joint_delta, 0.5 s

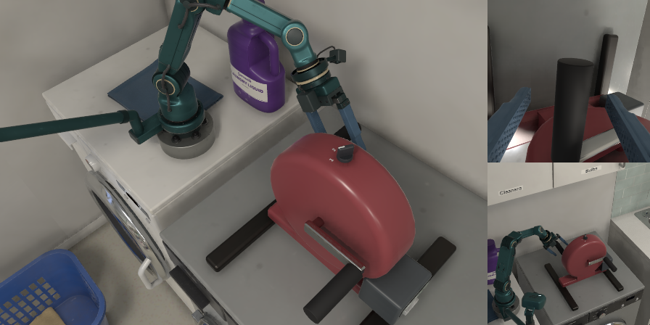R joints -32 18 97 -29 38 141, 393 124 177, 57 0 -82, 82 0 57, 80. Camera 702 -348 805, -51 38 -77, 67 74 -8

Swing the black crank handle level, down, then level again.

R428363445544703466500
